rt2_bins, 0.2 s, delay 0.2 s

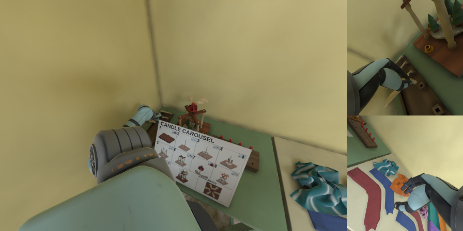R 482 -417 333, 9 -3 -100, 80 59 6, 32, tips 13 17 104, 20 61 105, 6 62 105. L 220 631 89, 0 0 -100, -80 -60 0, 0, tips 12 -35 104, 14 -47 105, 6 -38 53. Base. Head 61 41. Camera 52 74 677, 34 66 -67, 87 -48 -4

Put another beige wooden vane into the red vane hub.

0 128 128 128 128 128 128 154 128 128 128 128 128 128 128 128 128 144 127 150 132 128 126 255 128 128 128 128 128 128 128 128 128 128 128 128 128 128
